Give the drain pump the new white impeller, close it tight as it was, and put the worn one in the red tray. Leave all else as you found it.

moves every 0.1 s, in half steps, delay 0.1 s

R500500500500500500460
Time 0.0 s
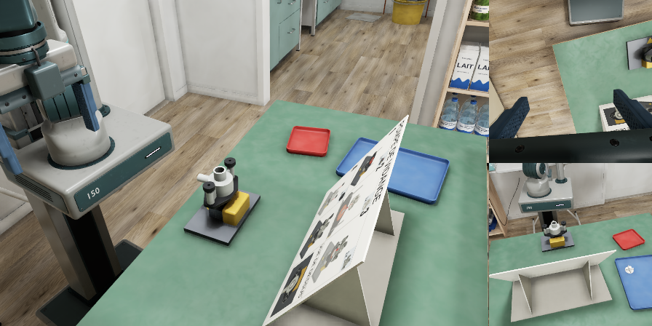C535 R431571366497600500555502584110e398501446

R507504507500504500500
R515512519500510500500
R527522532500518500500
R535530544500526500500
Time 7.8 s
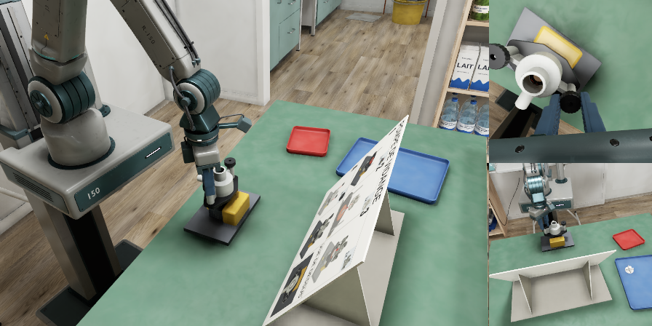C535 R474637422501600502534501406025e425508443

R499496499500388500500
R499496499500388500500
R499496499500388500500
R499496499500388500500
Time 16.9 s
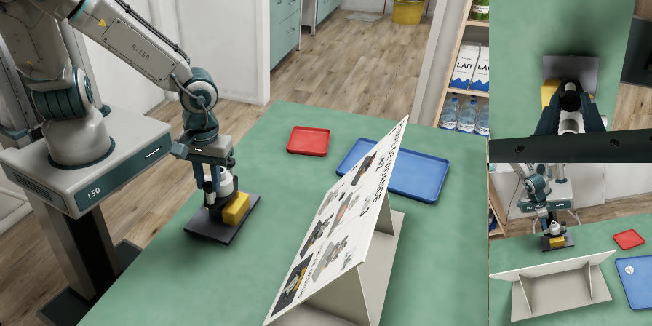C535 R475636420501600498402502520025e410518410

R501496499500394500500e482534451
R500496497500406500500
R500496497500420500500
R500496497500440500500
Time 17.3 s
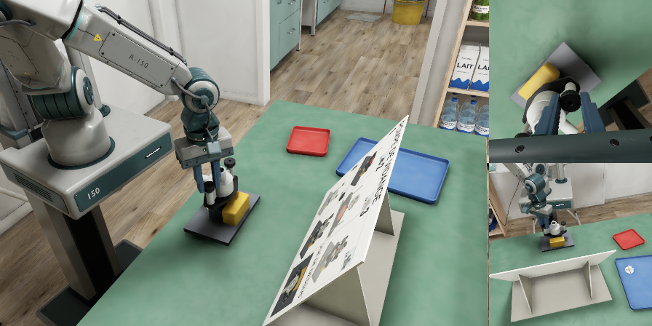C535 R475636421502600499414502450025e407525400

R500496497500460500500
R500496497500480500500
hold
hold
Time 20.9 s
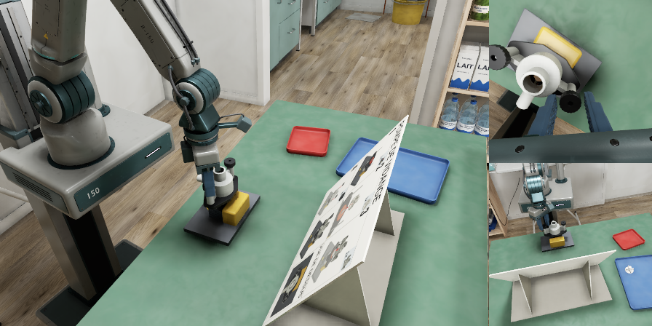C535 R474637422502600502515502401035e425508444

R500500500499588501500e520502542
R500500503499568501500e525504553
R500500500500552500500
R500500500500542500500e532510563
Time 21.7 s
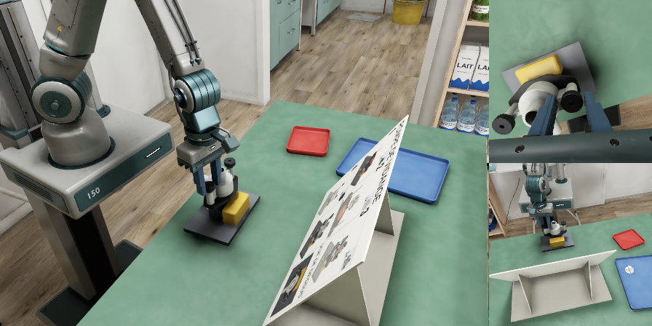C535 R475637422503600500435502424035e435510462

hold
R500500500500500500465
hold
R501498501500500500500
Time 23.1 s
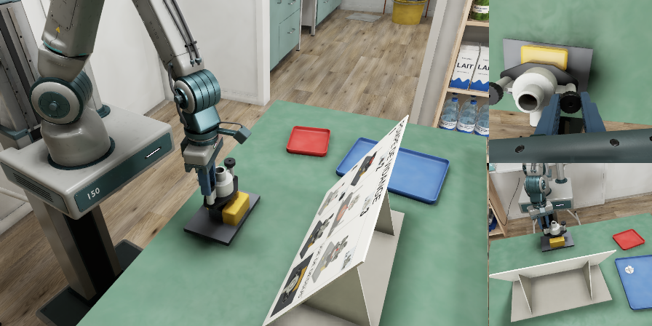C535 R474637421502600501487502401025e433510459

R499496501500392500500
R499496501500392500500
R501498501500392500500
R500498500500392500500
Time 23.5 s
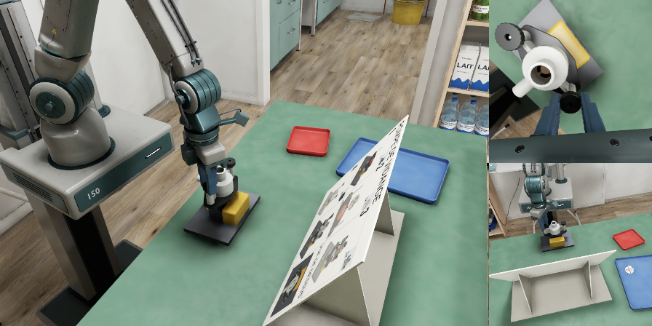C535 R474637422500600502560502420025e430509454

R500498500500392500500
R500498500500392500500
R500498500500392500500
R500496500500392500500
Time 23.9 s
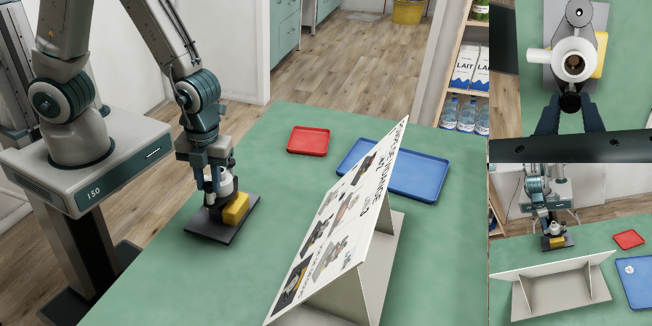C535 R473637421499600502599502484025e428508450

R499496501501392501500
R499496501500392500500
R499498501500392500500
R499496501500392500500
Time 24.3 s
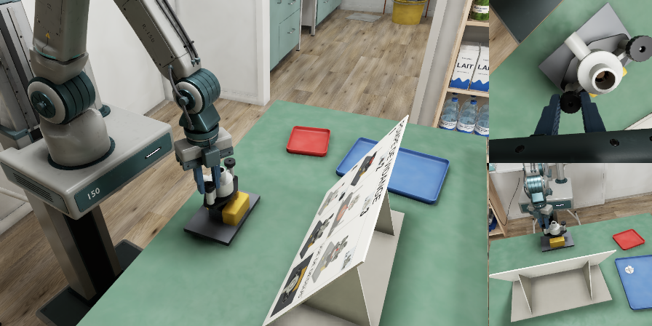C535 R473637421498600500582502558025e426508446

R499496501500392500500
R500496500500392500500
R500494500500392500500
R500496500500392500500
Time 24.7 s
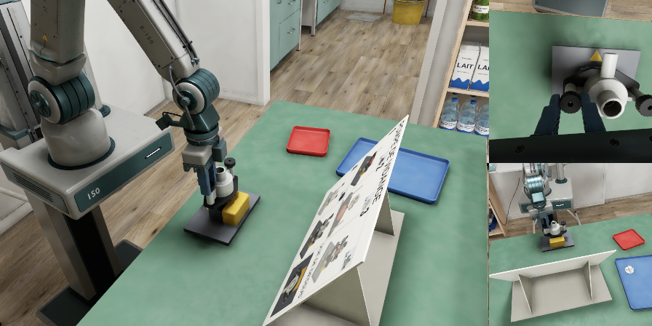C535 R474637420498600499518502598025e424508441

R500496500500392500500
R500496500500392500500
R500496500500392500500
R501494501500392500500
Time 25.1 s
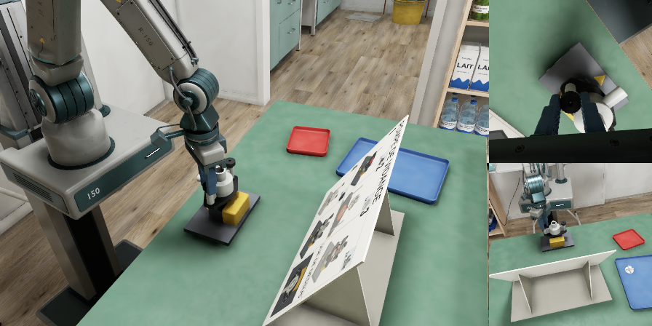C535 R474637420500600498445502583025e422509437

R501494501500392500500
R501494501500392500500
R501494501500392500500
R501494501500392500500
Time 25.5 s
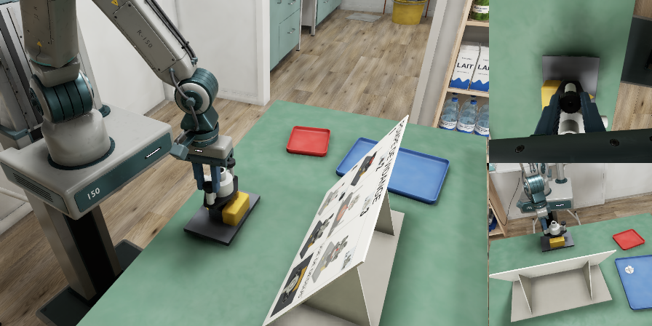C535 R475637420501600498402502521025e419510432

R500492500500394500500
R500492500500404500500
R501492499500420500500
R501492499500440500500
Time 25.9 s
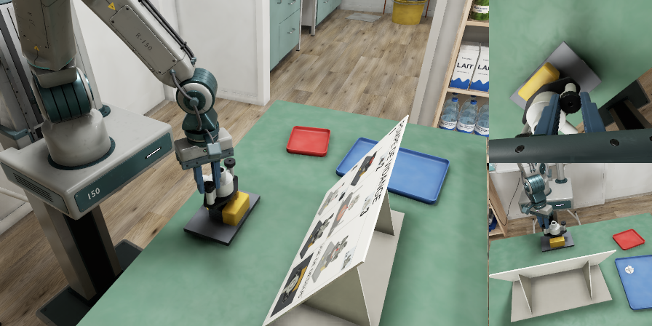C535 R475637421502600499414502449025e417511426

R500492500499460499500
R501492501499480499500
hold
hold
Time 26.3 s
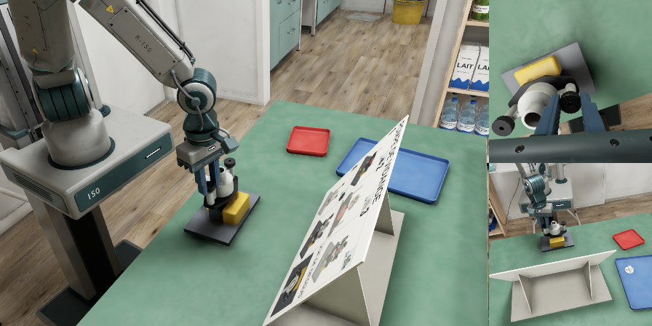C535 R475637421502600500434502425025e416512424

R501492501500520500515
R501492501500542500510
R499496501500564500500
R497502500500580500500
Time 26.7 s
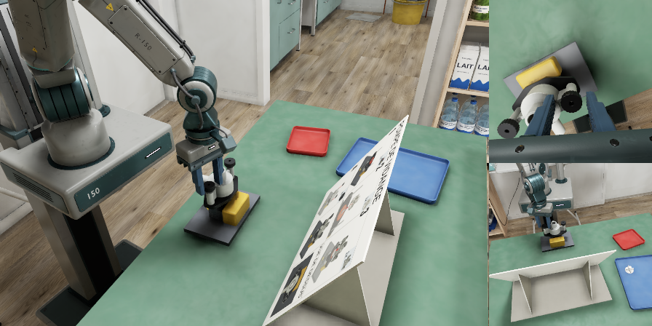C535 R475636421503600500425502434035e416511425

R497502500500594500500
R499500501500602500500
R499500501500606500500
R499500499500608500500
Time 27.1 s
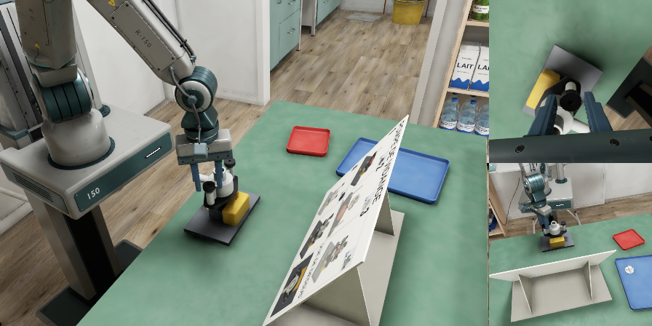C535 R475636421502600498400502492035e418510431

R499500499500608500500
R500500500501608501500
R500500500501608501500
R500500500500608500500
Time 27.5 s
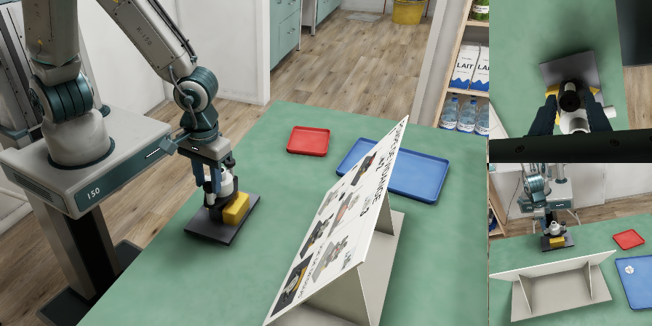C535 R474636420500600497423502564035e420509436

R500500500500608500500
R501500501500608500500
R501500501500608500500
R500500500500608500500
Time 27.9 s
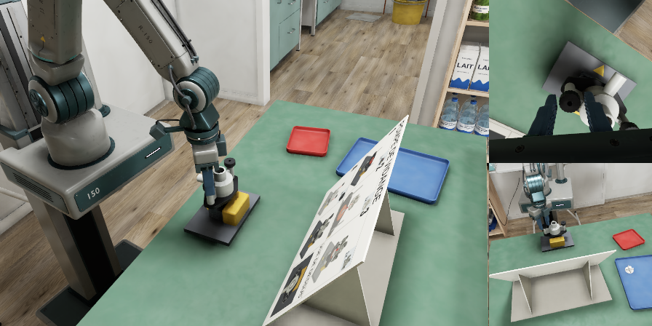C535 R474636420498600498489501599035e423508440

R499500499500608500500
R500500500500608500500
R500500500500608500500
R500500500500608500500
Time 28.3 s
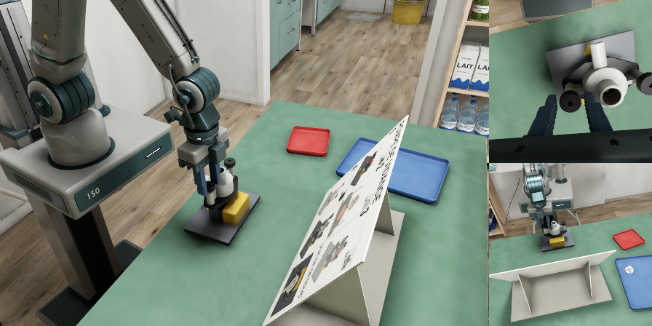C535 R473636421498600500562502578035e425508444

R500500500500608500500
R500500500500608500500
R500500500500608500500
R500500500500608500500
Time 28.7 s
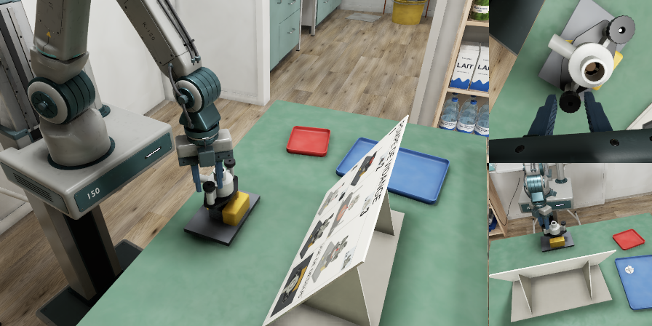C535 R474636421498600502599502513035e427508449

R500500500500608500500
R500502500500608500500
R500502500500608500500
R500500500500608500500
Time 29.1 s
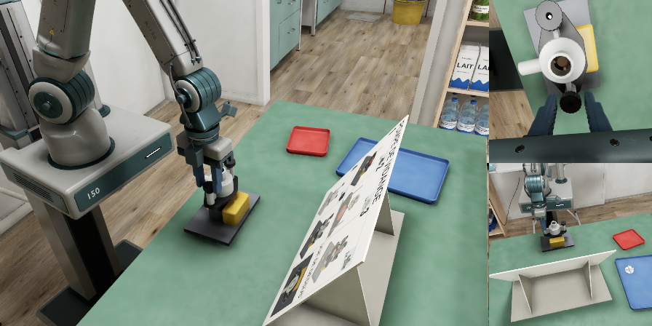C535 R474636422500600502580502440035e429509453

R500500500500608500500
R499500501500608500500
R499502501500608500500
R500500500500604500500
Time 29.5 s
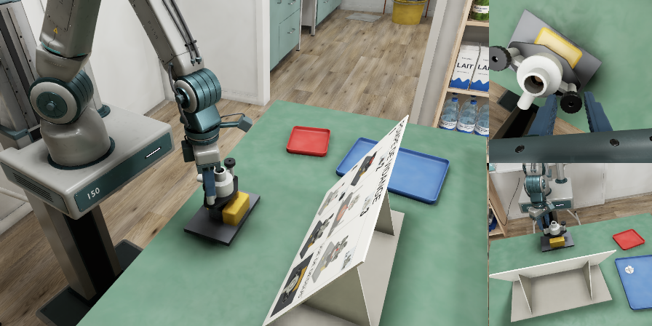C535 R474636422502600502515502401035e432510458

R500500500500594500500
R501500499500580500500
R500500500499560501500e517508530
R501500499499540501500e519510535
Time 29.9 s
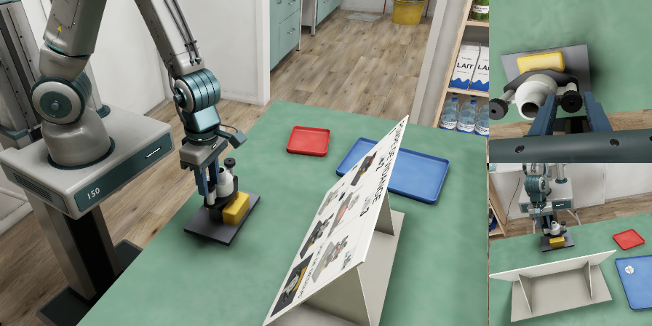C535 R475637421503600501450502414035e435511462

R501500501500520500500
hold
hold
hold
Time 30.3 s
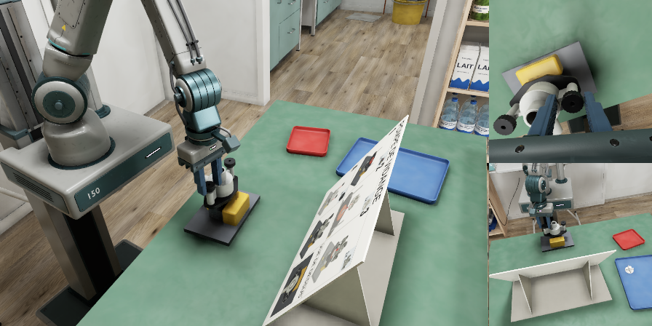C535 R475637421502600500434502425035e437512467

R500500500500500500465
hold
hold
hold
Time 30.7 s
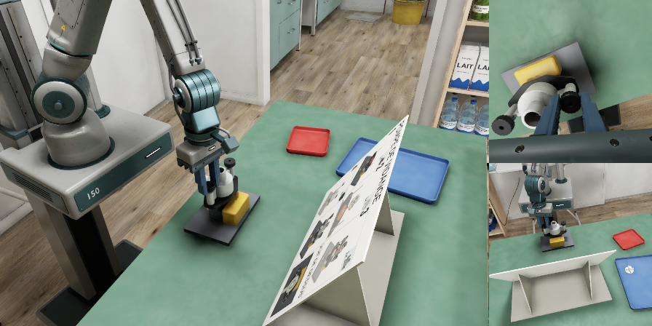C535 R475637421502600500434502425025e437512466

hold
hold
R500500503500480500500e504502510
R500500503500458500500
R500500503500436500500
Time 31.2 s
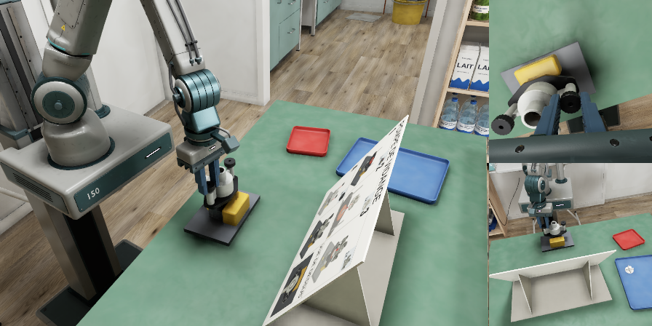C535 R475637421502600500435502424025e438512467

R500498503500420500500
R500500503500406500500
R500500503500396500500
R500498503500392500500
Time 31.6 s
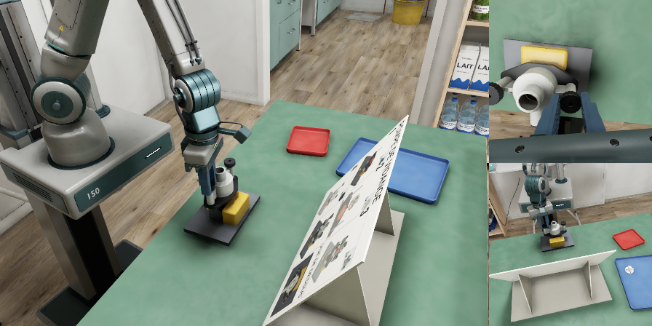C535 R475637421502600501486502401025e435511463

R500498503500390500500
R500498503500390500500
R500498503500390500500
R500498503501390499500
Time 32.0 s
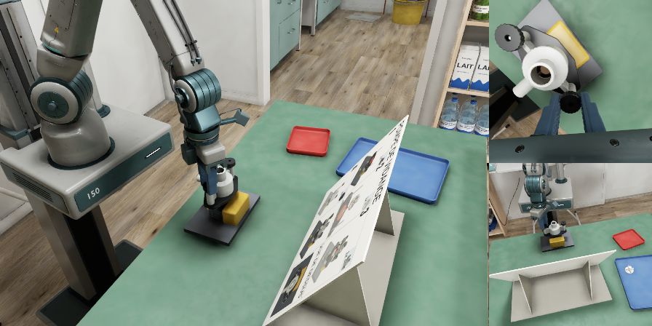C535 R474636421500600502559502419025e432509458

R500496503501390499500
R500496503500390500500
R500496503500392500500
R500496503500392500500
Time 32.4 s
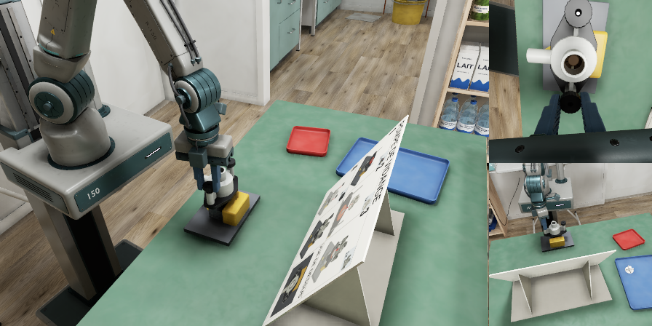C535 R474636421499600502599502484025e429509453

R500496503501390501500
R499496501501390501500
R499496501500392500500
R499496501500392500500
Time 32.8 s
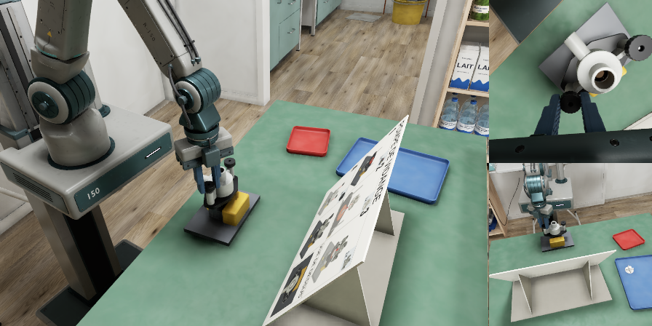C535 R473636421498600501582502557025e427508448

R500496500500392500500
R500496500500392500500
R500496500500392500500
R501496501500390500500
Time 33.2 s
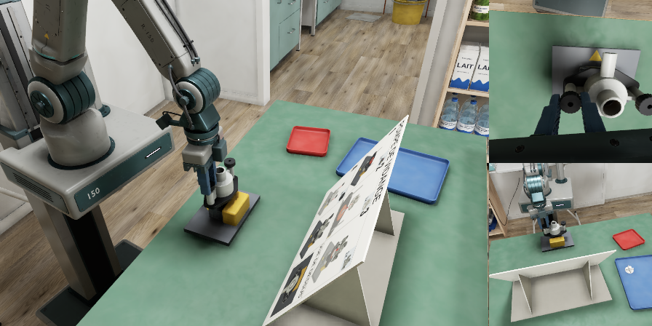C535 R474636420498600499519502598025e425508444

R501496501500390500500
R500496503500392500500
R500496503500392500500
R500496503500392500500
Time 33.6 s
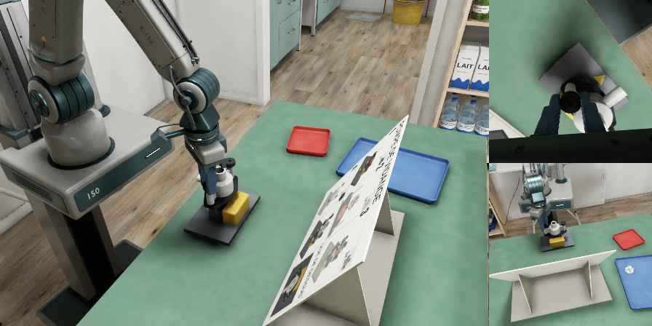C535 R474636420499600498445502583025e423508440

R500496503500392500500
R500496503500392500500
R500496503500392500500
R500496503500392500500
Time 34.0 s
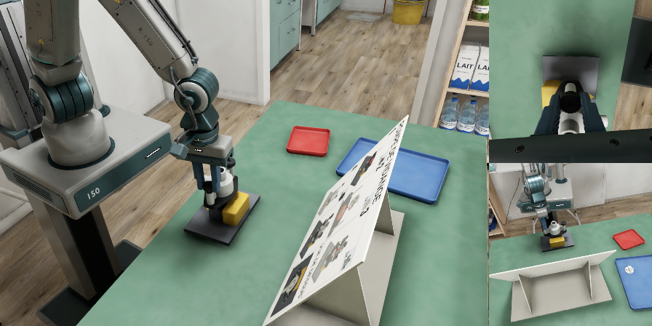C535 R475636420501600498405502530025e421509435

R500496503500394500500
R500496503500404500500
R500494503500420500500
R500494503500440500500
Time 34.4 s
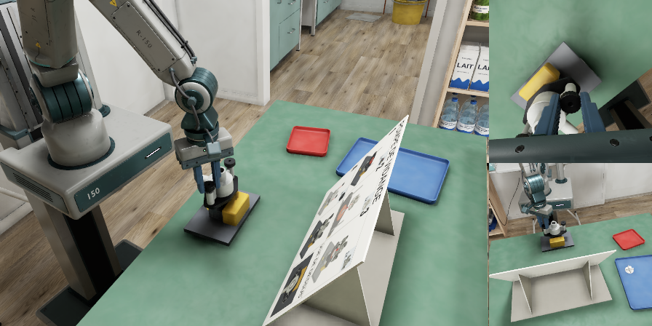C535 R475636421503600499414502450025e418510430

R499494501500460500500
R500494500500480500500
R500494500500492500500
hold
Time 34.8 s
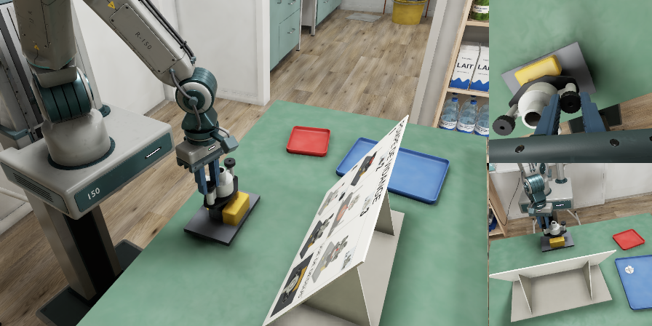C535 R475636421503600500434502425025e417510428

hold
R499494501500520500514
R499494501500542500510
R499496501500564500500
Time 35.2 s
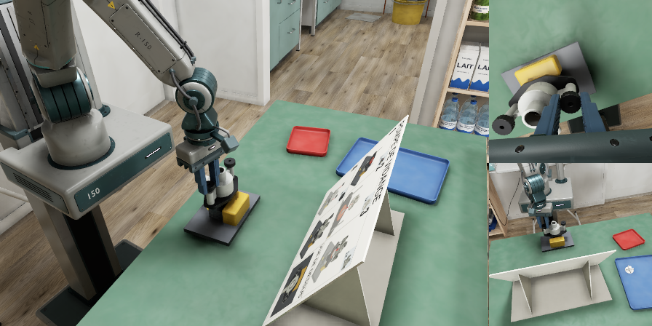C535 R475636421503600500431502427033e417510428

R500502500500580500500
R500502500500594500500
R500500500500602500500
R499500499501606501500
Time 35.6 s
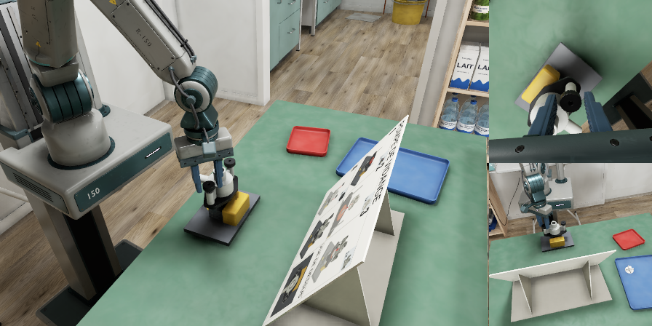C535 R475636421503600498404502473035e419509432

R499500499501608501500
R500500500500608500500
R499500501499608501500
R500500500500608500500
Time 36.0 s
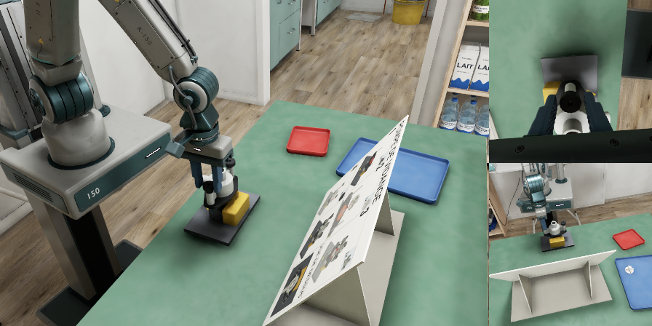C535 R474636420501600498408502539035e421508437

R500500500500608500500
R499500501500608500500
R499500501500608500500
R500500500500608500500
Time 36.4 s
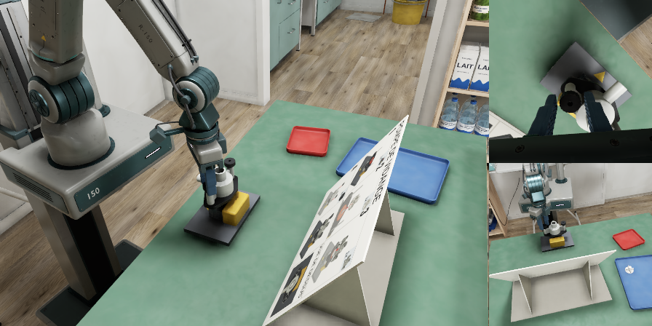C535 R474636420499600498471502596035e423508441

R500500500500608500500
R501500501500608500500
R500500503500608500500
R500500500500608500500
